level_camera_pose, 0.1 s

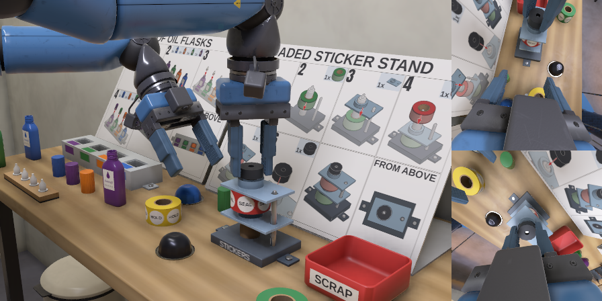R 37 236 693, 0 100 0, 99 0 16, 34. L -49 260 788, 45 74 -49, -73 0 -68, 74. Camera 357, 0 29 96, 100 0 0
R509559423500600500599500516034 L488565447545574451427500432074

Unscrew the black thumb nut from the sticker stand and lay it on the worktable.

R509559423500600500579500562028
